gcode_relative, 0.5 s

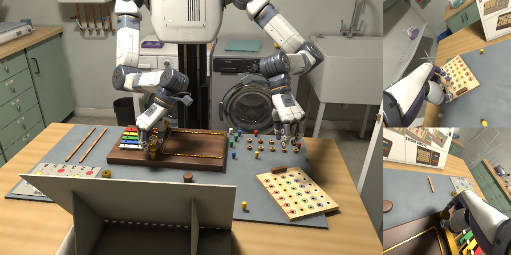R 545 -60 933, 0 0 -100, 67 -74 -1, 13, tips 14 27 125, 16 66 126, 7 44 71, -10 41 64, -21 41 57. L 561 341 988, -1 0 -100, -91 -41 1, 12, tips 11 -26 124, 21 -72 125, 6 -34 78, -12 -67 121, -18 -33 68. Base. Camera 1418 181 1490, -87 -11 -48, -12 99 -2

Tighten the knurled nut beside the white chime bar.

T1 G91 G1 X0.0 Y0.0 Z0.0 A0.0 B0.0 C0.0 S16.6
T1 M100 (thumb) -14.2 -5.8 1.2
T1 M100 (index) 11.5 5.9 1.2
T2 G91 G1 X0.0 Y0.0 Z0.0 A0.0 B0.0 C0.0 S11.6
